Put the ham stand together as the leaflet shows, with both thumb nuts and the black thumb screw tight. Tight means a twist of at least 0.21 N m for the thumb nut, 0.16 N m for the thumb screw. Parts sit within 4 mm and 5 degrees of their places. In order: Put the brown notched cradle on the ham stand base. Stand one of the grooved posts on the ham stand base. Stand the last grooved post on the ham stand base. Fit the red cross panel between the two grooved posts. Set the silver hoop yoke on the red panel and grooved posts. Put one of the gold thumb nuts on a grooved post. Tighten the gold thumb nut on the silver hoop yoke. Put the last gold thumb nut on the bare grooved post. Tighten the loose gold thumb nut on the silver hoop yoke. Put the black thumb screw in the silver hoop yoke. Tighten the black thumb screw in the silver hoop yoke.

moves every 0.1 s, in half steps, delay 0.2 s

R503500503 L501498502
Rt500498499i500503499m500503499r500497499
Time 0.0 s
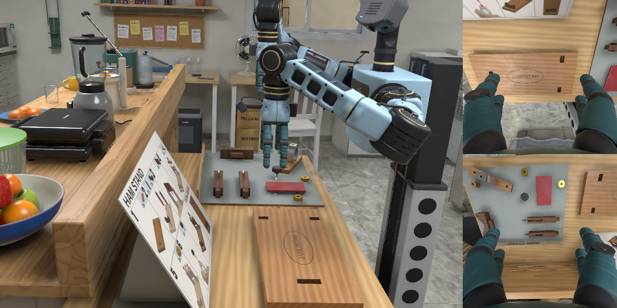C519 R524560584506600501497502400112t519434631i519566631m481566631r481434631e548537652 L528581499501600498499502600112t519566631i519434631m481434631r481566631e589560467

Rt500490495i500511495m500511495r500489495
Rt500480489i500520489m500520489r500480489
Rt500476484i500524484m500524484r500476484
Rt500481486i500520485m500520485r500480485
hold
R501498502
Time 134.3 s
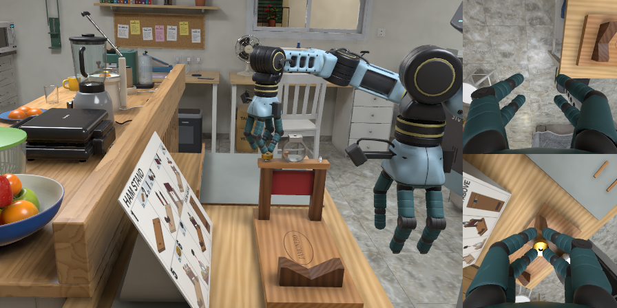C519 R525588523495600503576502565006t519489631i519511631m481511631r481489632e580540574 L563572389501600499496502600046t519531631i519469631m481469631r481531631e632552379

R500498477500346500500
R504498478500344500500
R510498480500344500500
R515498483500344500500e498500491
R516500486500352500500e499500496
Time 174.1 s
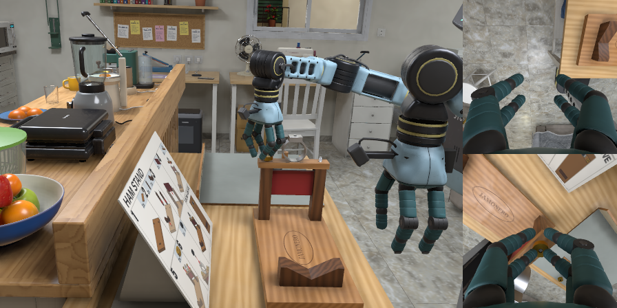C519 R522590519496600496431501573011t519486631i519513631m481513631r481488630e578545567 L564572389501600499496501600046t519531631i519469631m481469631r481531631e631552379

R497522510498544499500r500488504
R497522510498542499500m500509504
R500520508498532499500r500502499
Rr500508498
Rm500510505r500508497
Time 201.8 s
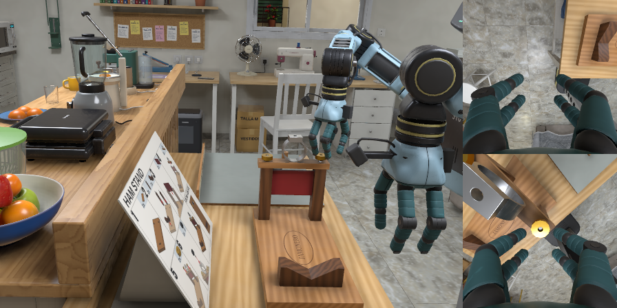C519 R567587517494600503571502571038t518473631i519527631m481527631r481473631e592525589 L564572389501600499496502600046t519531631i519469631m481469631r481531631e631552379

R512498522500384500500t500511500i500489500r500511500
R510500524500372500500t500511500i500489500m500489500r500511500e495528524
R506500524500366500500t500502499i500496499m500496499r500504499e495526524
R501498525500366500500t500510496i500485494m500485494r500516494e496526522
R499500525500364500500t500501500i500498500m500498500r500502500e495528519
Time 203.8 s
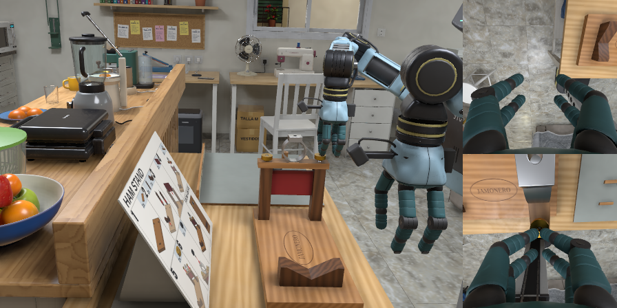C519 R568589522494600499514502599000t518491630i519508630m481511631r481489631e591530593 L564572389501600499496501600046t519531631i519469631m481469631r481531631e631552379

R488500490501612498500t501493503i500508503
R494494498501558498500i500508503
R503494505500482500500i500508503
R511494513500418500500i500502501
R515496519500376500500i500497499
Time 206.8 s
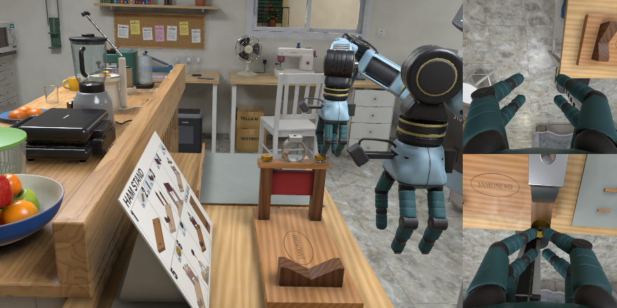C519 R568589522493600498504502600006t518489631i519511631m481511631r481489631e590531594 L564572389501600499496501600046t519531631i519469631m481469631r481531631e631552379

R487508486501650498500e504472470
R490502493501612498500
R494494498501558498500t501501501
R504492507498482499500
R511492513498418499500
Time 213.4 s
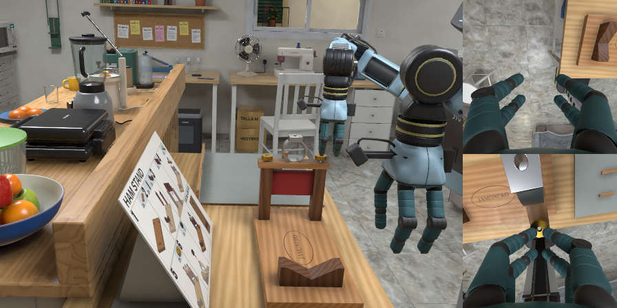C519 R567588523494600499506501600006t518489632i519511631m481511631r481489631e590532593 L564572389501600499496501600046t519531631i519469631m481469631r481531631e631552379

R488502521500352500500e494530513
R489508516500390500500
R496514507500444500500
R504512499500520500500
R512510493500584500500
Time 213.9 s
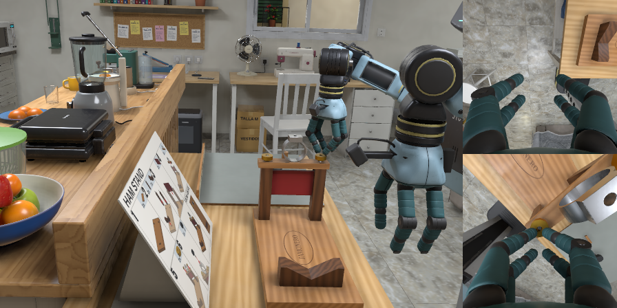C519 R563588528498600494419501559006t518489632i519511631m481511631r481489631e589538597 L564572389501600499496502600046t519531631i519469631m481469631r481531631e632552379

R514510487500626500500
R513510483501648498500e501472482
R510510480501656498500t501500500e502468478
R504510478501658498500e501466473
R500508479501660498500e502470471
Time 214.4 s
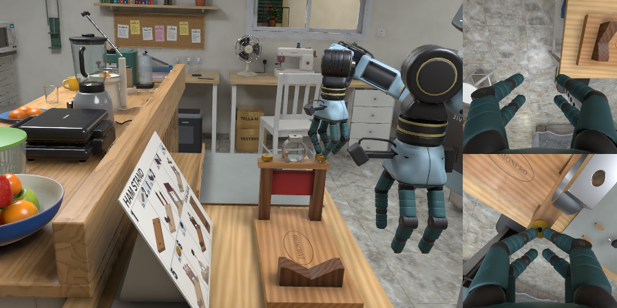C519 R566589526495600495453502588006t518489631i519511631m481511631r481489631e589536596 L564572389501600499496502600046t519531631i519469631m481469631r481531631e631552379

R495508480501660498500e501470469
R491508481501660498500e502470470
R488506484501652498500i500501500
R491500489500612500500
R495492496500558500500
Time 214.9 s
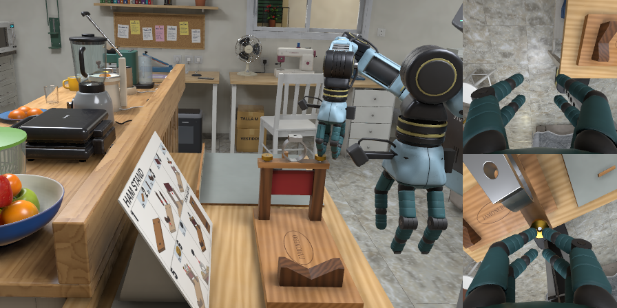C519 R568589519494600502554502584005t519489631i519511631m481511631r481489631e590529591 L564572389501600499496502600046t519531631i519469631m481469631r481531631e631552379

R503492505500482500500
R511492512500418500500
R516496517500376500500
R517496521500356500500e495528524
R512498524500348500500e497528526
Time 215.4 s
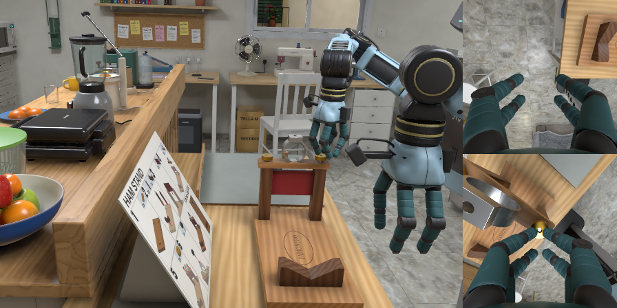C519 R567588517495600504576501565006t519489631i519511631m481511631r481489631e590528589 L563572389501600498496502600046t519531631i519469631m481469631r481531631e631552379

R505498526500344500500e497528524
R499500527500344500500e496532522
R495500526501344498500e495532519
R491500524500344500500e494532515
R488502521500352500500e492530512
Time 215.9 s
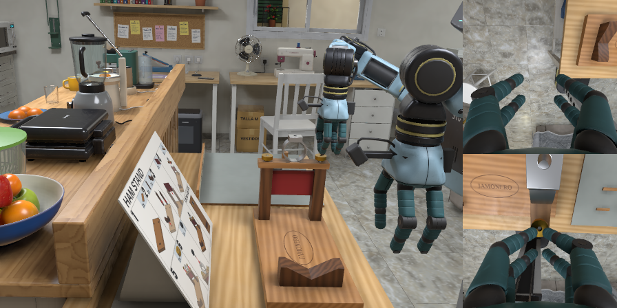C519 R567588524494600498485501599006t519489631i519512631m481511631r481489631e589533594 L564572389501600499496501600046t519531631i519469631m481469631r481531631e631552379

R491502516500390500500e494522507
hold
R499500504
hold
hold
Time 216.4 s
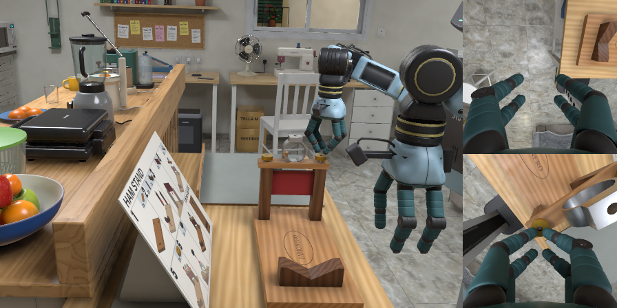C519 R562588528498600494415501552006t519489631i519512631m481511631r481489631e588538597 L564572389501600498496502600046t519531631i519469631m481469631r481531631e632552379

hold
R503508503
R503516503500508500500
R508516500500546500500
R514510494500592500500
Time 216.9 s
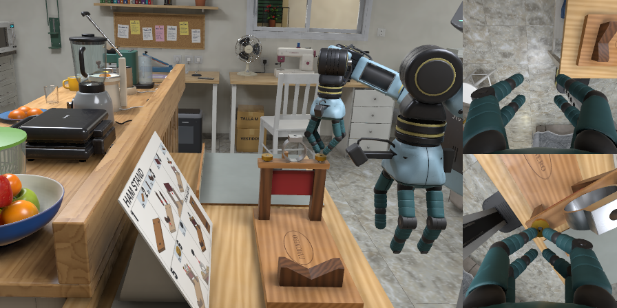C519 R562588528498600494413501549006t519489631i519512631m481511631r481489631e588539597 L564572389501600499496502600046t519531631i519469631m481469631r481531631e632552379

R516510488500630500500t500499500i500499500e503480488
R515510483501648498500e502474484
R510508480501654498500i500499501e502470478
R506508479501656498500t500500501e501470475
R500508479501658498500t500501500i500498500m500496499r500504499e500470471
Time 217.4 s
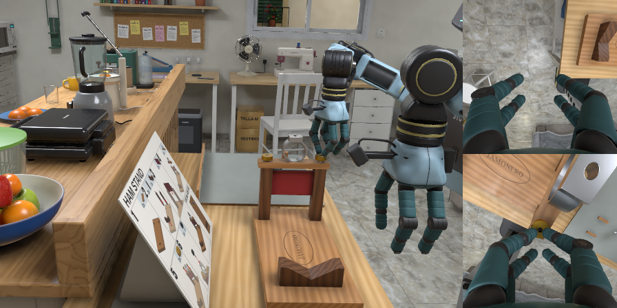C519 R566589525494600496463502593006t519489630i519511630m481511631r481489631e589536596 L564572389501600499496501600046t519531631i519469631m481469631r481531631e631552379

R496508478501658498500t500505498i500493497m500491496r500509496
R489508480501658498500t500506498i500492497m500491496r500509496
R486506484500652500500t500505499i500494498m500495498r500505498
R488498490500612500500t500501500
R497490497500558500500i500499500m500498500r500502500
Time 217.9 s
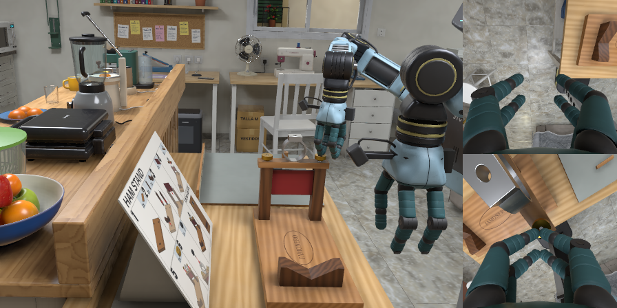C519 R567589518494600503563501578000t518493629i519506629m481506629r481494629e589530591 L564572389501600499496502600046t519531631i519469631m481469631r481531631e631552379

R505490505500482500500t500499501i500500501m500499500r500501500
R513492512500418500500t500496502i500504502m500504502r500496502e501510513
R516496517498374499500r500496501e498520520
R515498521498354499500i500504501
R509498526500348500500t500499500
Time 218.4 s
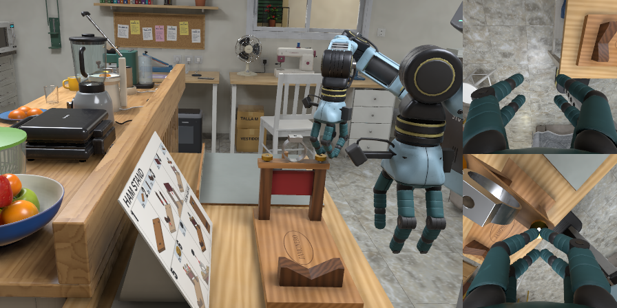C519 R567588518495600504570501571001t518491631i519508630m481508630r481492631e589529589 L563572389501600498496502600046t519531631i519469631m481469631r481531631e631552379

R505500526500344500500m500501500
R499500527500344500500
R495500526500344500500e495530517
R492500523500344500500e496526513
R488502520500352500500e495524511
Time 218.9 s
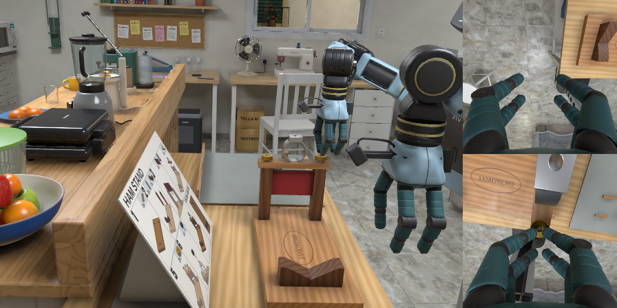C519 R566588525495600497474501597006t518489631i519511631m481511631r481489631e589535594 L564572389501600499496501600046t519531631i519469631m481469631r481531631e631552379

R492508514500390500500
R498514508500444500500
R506514502500520500500
R514510494500584500500
R516510488500626500500
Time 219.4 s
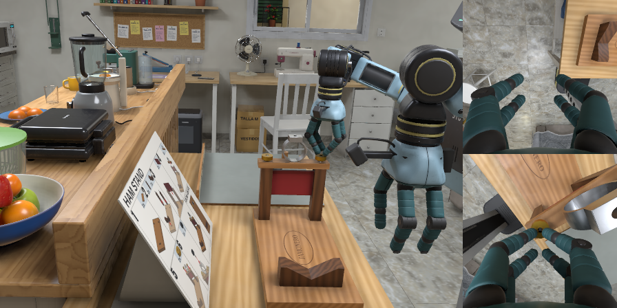C519 R562589527498600494415501553006t518489631i519511631m481511631r481489631e588539597 L564572389501600499496502600046t519531631i519469631m481469631r481531631e632552379

R515510483501648498500e502476484
R512510480501656498500e502470478
R505510481501658498500t501500501i500500501e503468476
R502510480501658498500e501470473
R495510480501660498500e500472471
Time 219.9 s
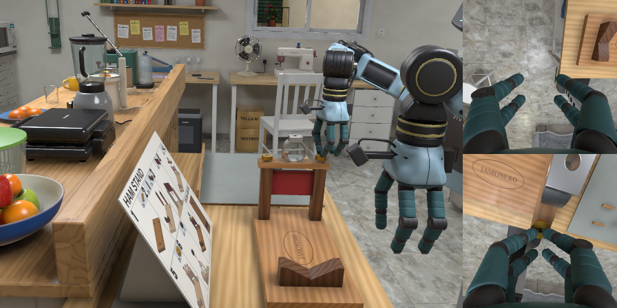C519 R567589524494600497483502598006t518489631i519511630m481511631r481489631e589536595 L564572389501600499496501600046t519531631i519469631m481469631r481531631e631552379

R490510483501660498500e500472471
R485510485499652498500e500474471
R490502491499612498500
R497496497499558498500
R505494505501484498500
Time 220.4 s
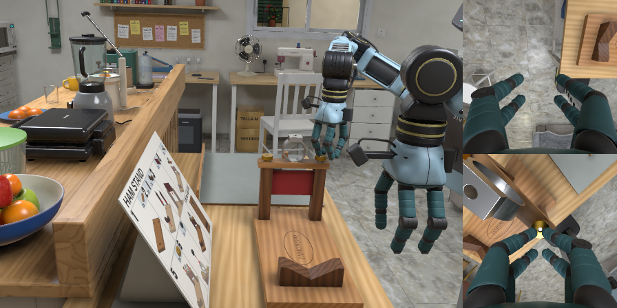C519 R567589517494600504576502565005t519489631i519511631m481511631r481489631e589529590 L564572389501600499496502600046t519531631i519469631m481469631r481531631e631552379

R513494512500420500500
R516496517500376500500
R515496521500356500500
R511500526500348500500t499500500e497530524
R506500529500344500500e499528525
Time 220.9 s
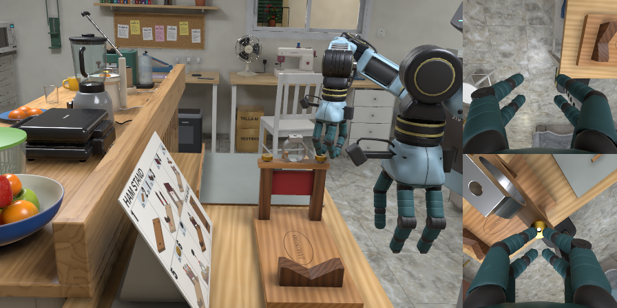C519 R568588519494600502555501583006t519489632i519511631m481511631r481489631e589530591 L564572389501600499496502600046t519531631i519469631m481469631r481531631e631552379

R501500527500344500500e498528522
R495500526500344500500e497530518
R490500522500344500500e494530513
R486500519500350500500e495530511
R490500514500390500500
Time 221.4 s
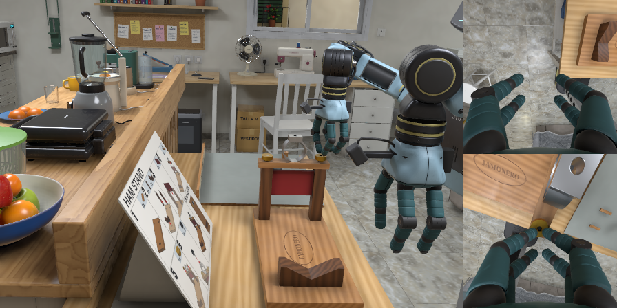C519 R566588526495600496455501589006t518489632i519511632m481511631r481489631e589536595 L564572389501600499496502600046t519531631i519469631m481469631r481531631e632552379

R495500509500436500500
hold
hold
hold
hold
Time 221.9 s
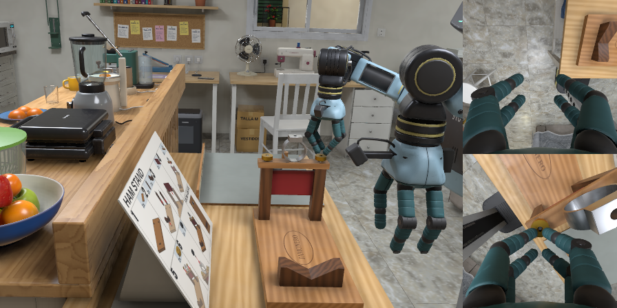C519 R562588528498600494413501549006t518489632i519511631m481511631r481489631e588540597 L564572389501600499496502600046t519531631i519469631m481469631r481531631e631552379

R501508502
R503514503500508500500
R507514498500548500500
R512510493500594500500
R514510487501630498500t501500500e501480488
R513510483501648498500e501474484
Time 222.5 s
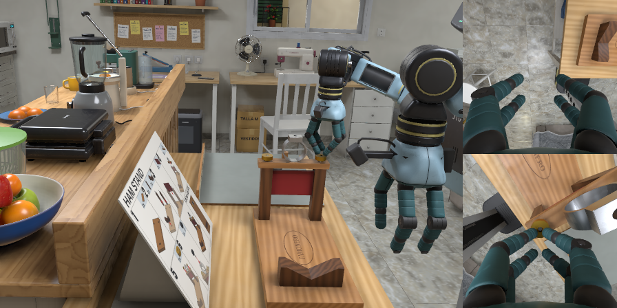C519 R562589528498600494416501554006t518489631i519511631m481511631r481489631e588540597 L564572389501600499496502600046t519531631i519469631m481469631r481531631e631552379

R508510479501654498500e500470477
R504510478501656498500
R498510479501658498500
R495510480501658498500
R490510483501658498500e502472471
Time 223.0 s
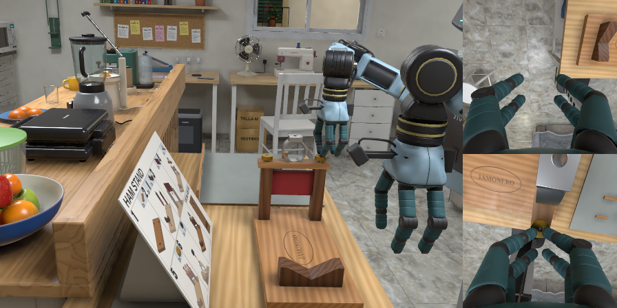C519 R567589523494600498493502600006t518489631i519511631m481511631r481489631e589535594 L564572389501600499496502600046t519531631i519469631m481469631r481531631e631552379

R487508486500650500500e503470474
R490502491500612500500
R497494497500558500500
R505492505499482498500
R513492512498418499500
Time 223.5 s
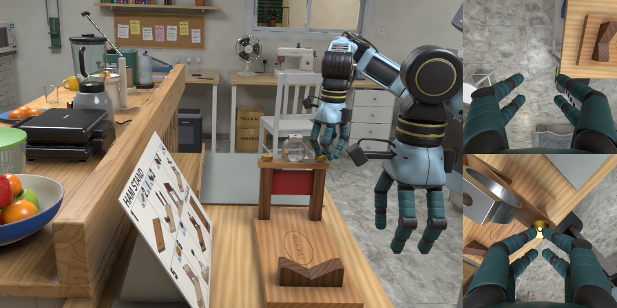C519 R566589517495600504581502559006t519489631i519511631m481511631r481489631e589529589 L564572389501600499496502600046t519531631i519469631m481469631r481531631e631552379

R516494517500374500500
R515498521500354500500e496528522
R510500524500348500500e496528522
R505500526500346500500e498528522
R499500527500344500500e496530520
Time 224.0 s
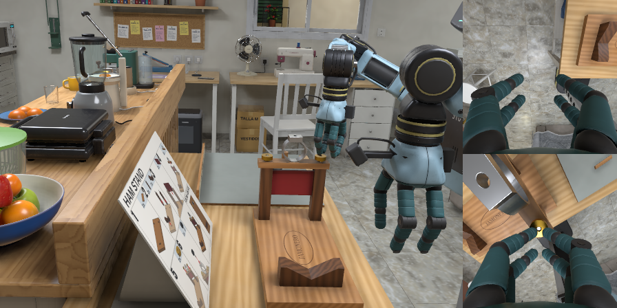C519 R568588520494600501546502589006t519489631i519511631m481511631r481489631e589532592 L564572389501600499496502600046t519531631i519469631m481469631r481531631e631552379

R495500526500344500500e497532518
R492500523500344500500e494532513
R488502521500352500500e495528511
R489508516500390500500
R495514509500444500500
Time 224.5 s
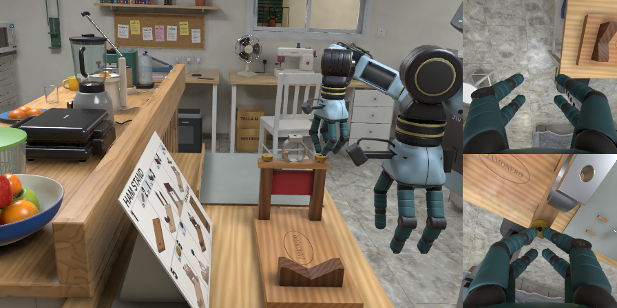C519 R565588526496600495445501584006t519489631i519511632m481511631r481489631e588538596 L564572389501600499496501600046t519531631i519469631m481469631r481531631e631552379

R504514499500520500500
R513510491500584500500
R516510486500626500500t499500500
R514508481501648498500e501476484
R512508480501656498500e500472479
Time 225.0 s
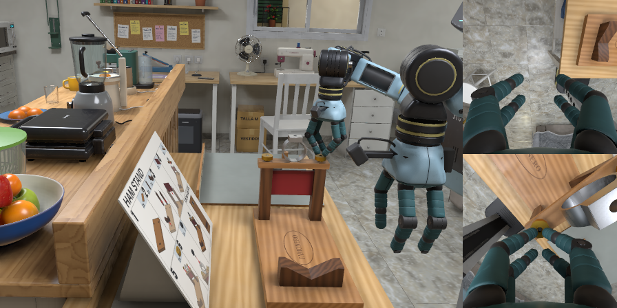C519 R563589527497600494424501565006t519489631i519511631m481511631r481489631e588540597 L564572389501600498496502600046t519531631i519469631m481469631r481531631e631552379

R508508477501658498500t500499500e501470475
R502508478501658498500e499470473
R496508476501658498500e500472471
R491508479498660499500e500472471
R488506482498652499500e501474473
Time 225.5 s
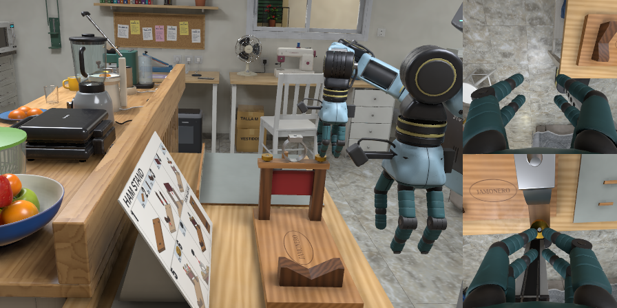C519 R568589522493600500514501599006t518489631i519511631m481511631r481489631e588534593 L564572389501600498496502600046t519531631i519469631m481469631r481531631e631552379

R489500488498612499500t501500501
R493492496498558499500
R503492505500484500500
R514492510500420500500
R518496518500376500500
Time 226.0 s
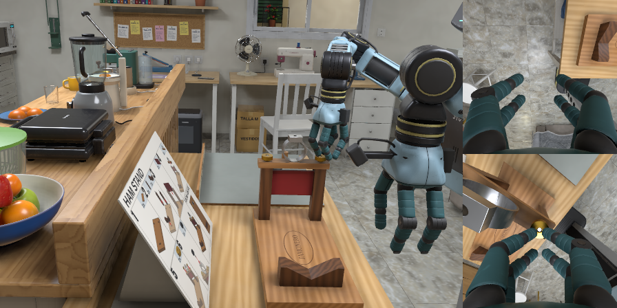C519 R566589516495600504584501554006t519489631i519511631m481511631r481489631e589529589 L564572389501600498496502600046t519531631i519469631m481469631r481531631e631552379

R516498523500354500500
R509500526500346500500e497528524
R505500526500344500500e498528522
R499500525500344500500e498526520
R495498526500344500500
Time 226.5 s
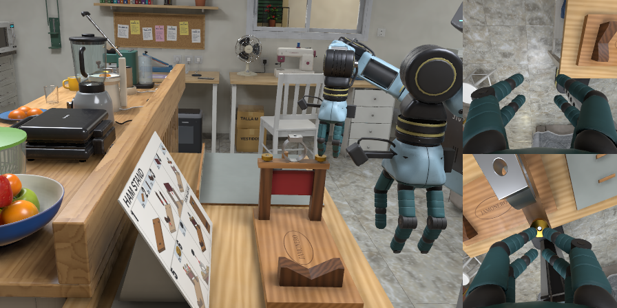C519 R568588521494600500527502596006t519489632i519511632m481511631r481489631e588534593 L564572389501600499496501600046t519531631i519469631m481469631r481531631e632552379

R491500524500344500500
R488500521500352500500
R489500516500390500500
hold
hold
